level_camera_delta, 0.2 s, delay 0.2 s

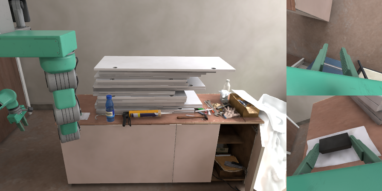R -542 790 1469, 1 50 87, 100 0 -1, 91. L -735 703 1124, 7 98 21, -1 21 -98, 37. Base. Camera 817, 0 39 92, 100 0 0

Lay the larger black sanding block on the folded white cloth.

R500504500500500501513 B500500500
